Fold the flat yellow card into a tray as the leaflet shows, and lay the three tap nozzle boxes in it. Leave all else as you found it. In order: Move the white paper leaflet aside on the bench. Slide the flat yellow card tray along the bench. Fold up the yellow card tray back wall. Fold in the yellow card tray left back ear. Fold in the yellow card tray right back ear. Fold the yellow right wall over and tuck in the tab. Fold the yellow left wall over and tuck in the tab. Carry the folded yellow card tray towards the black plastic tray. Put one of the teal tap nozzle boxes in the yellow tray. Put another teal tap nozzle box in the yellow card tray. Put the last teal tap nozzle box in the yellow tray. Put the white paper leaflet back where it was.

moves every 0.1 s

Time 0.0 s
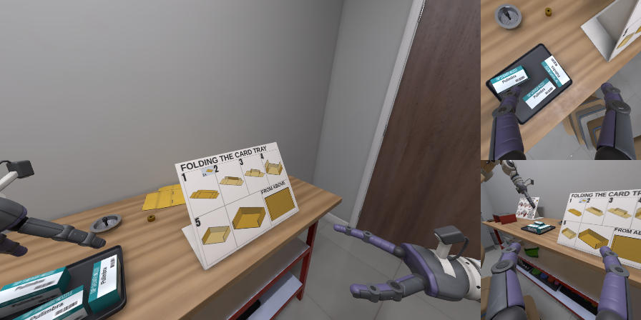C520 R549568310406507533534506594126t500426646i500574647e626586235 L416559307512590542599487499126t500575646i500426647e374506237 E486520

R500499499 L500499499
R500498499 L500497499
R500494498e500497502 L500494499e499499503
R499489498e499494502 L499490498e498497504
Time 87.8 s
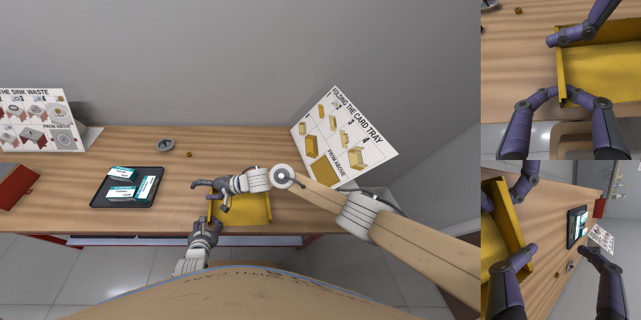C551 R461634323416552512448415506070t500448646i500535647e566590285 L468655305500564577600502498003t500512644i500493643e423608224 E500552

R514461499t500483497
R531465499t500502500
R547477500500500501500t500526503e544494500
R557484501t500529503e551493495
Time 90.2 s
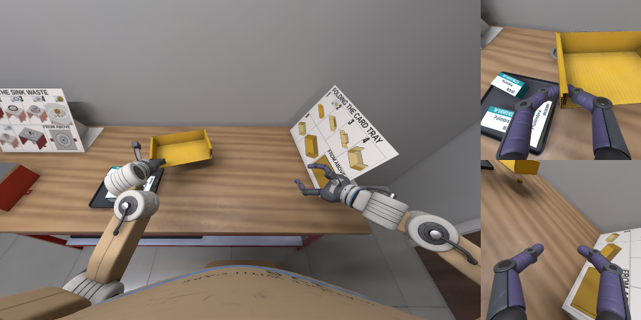C551 R556622333457550575572469562055t500464646i500535647e621585235 L410624351476564573596503528003t500512644i500493644e420608247 E500552

R530502504485525511500 L459491530501494499500
R518500502490516507500 L474494518500496499500
R507499501
Lt500480490i500525486
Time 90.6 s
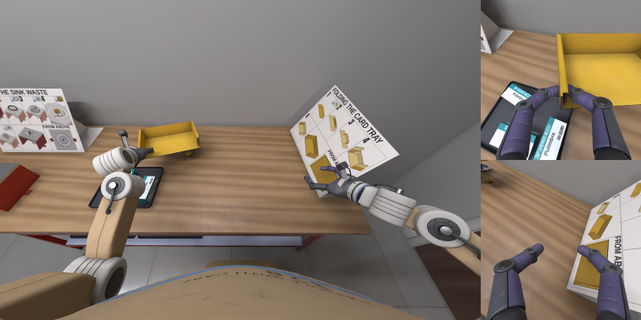C551 R564623334469557576588486546055t500464646i500535647e622584236 L399622359472564571594503534003t500512644i500493644e420606255 E500552

Lt500483492i500520490
L500499499501500500500t500489495i500513494
Lt500490496i500510496
R498499499
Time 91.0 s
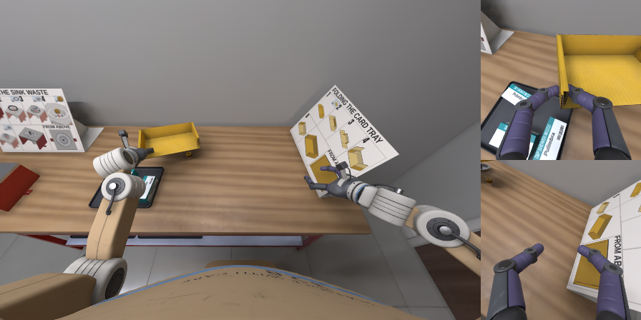C551 R564623335469557576588486546055t500464646i500535647e622584236 L399622359472564572594503534004t500513645i500492644e420606255 E500552

hold
hold
hold
R499499499 B500501499
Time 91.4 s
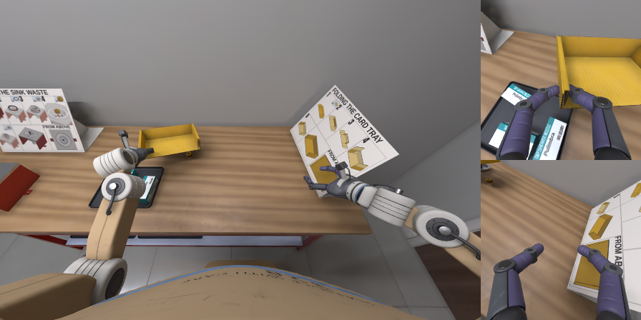C551 R564623334469557576588486546055t500464646i500535647e622584236 L399622359472564572594503534004t500513645i500492644e420606254 E500552

B499505498
B497512495
B495519492
L497499498 B494525489
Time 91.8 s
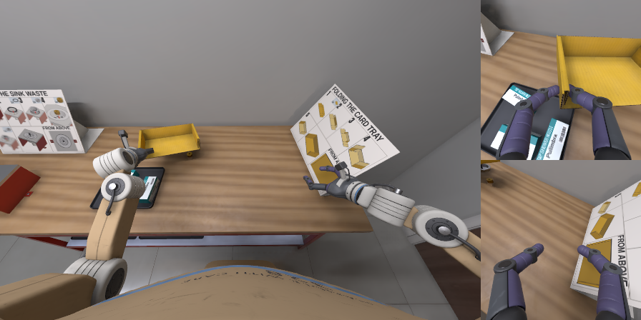C551 R563623334469557576588486546055t500464646i500535647e621584236 L398622359472564572594503534004t500513645i500492644e419606254 E500552

B493530487
B492536484
B491542482
B489547480
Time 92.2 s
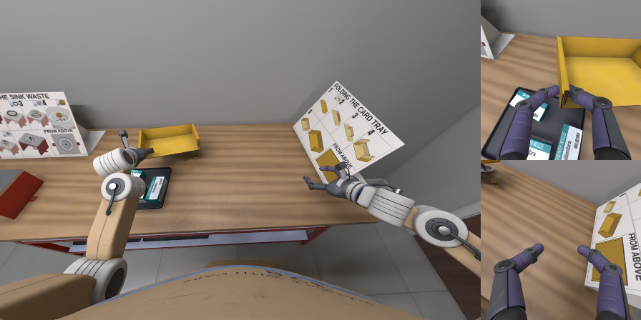C551 R563623334469557576588486546055t500464646i500535647e621584236 L399622359472563572594503534004t500513645i500492644e420606254 E500552

B488551478
R498498498 B488555476
B487561473
B486563472
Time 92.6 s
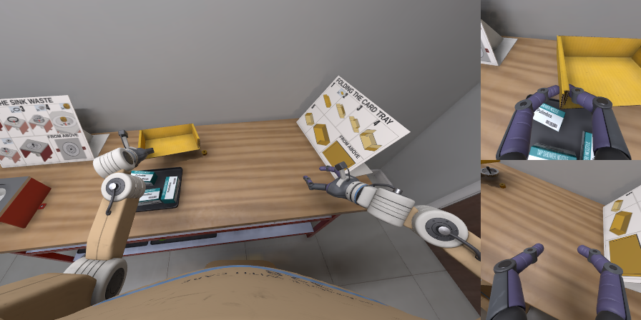C551 R563623334469557576588486546055t500464646i500535647e621584236 L399622359472563572594503534004t500513645i500492644e420606255 E500552

B486565472
B486567471
B485569470
B485570470
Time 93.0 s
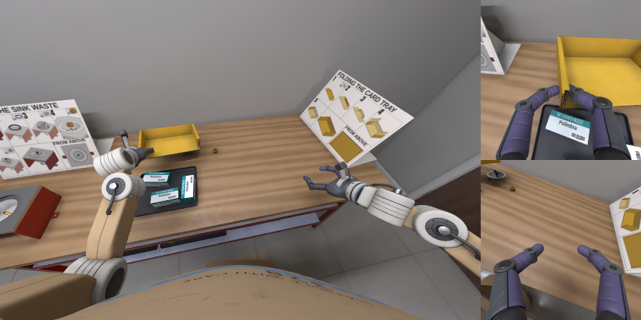C551 R564623334469557576588486546055t500464646i500535647e621584236 L399622359472563572594503534004t500513645i500492644e420606255 E500552

B485569470
B485568471
B485567471
B485567471
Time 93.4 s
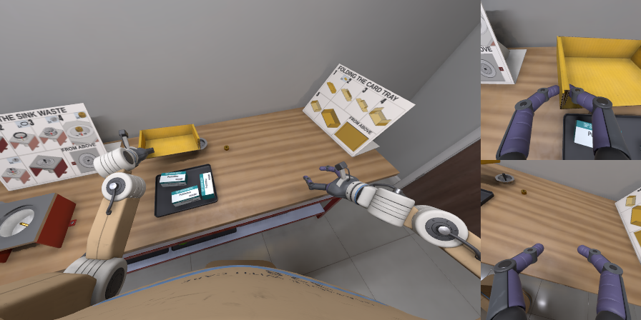C551 R564623335469557576588486546055t500464646i500535647e622584236 L399622359472564572594503534004t500513645i500492644e420606255 E500552

B486564472
Lt500488495i500512495 B487559474
Lt500489495i500510496 B488558475
B488554477
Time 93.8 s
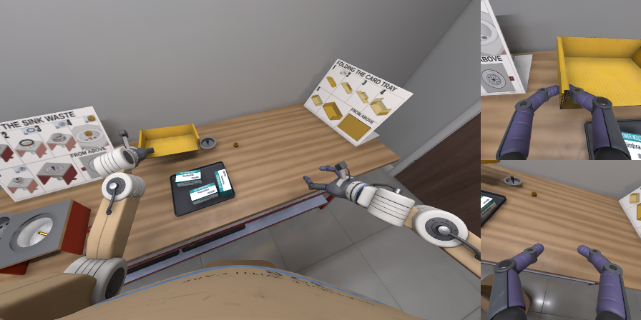C551 R564623335469557576588486546055t500464646i500535647e622584236 L399622359472564572594503534004t500513645i500492644e421606255 E500552

Lt500490495 B489549479
Lt500489494i500512494 B490542482
Lt500490495i500511495 B492537484
Lt500489495i500512495 B493532486
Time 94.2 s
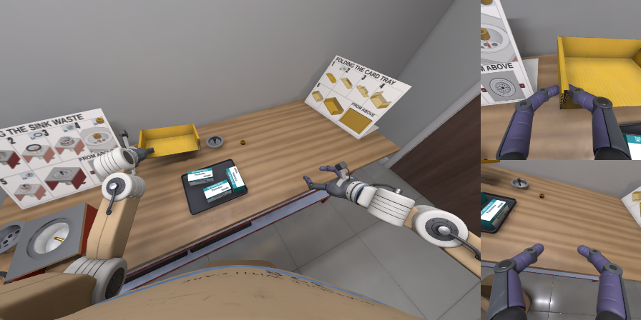C551 R564623335469557576588486546055t500464646i500535647e622584236 L399623359472564572594503534004t500513645i500492644e421606255 E500552

Lt500490496i500510496 B494526488
Lt500488495i500512495 B495520491
Lt500490495i500510495 B497513494
Lt500489495i500511495 B499506498
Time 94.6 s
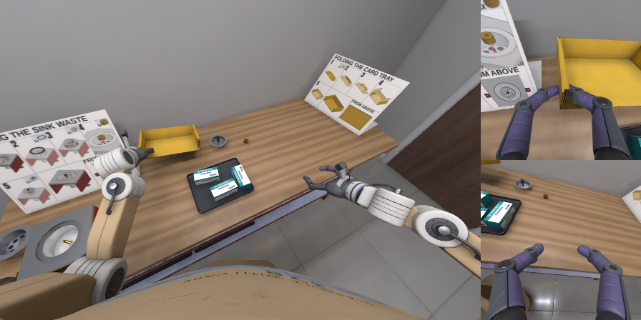C551 R564623335470557576588486546055t500464646i500535647e623584236 L399623359472564572594503534004t500513645i500492644e421606255 E500552

hold
Lt500490496i500511496
hold
hold
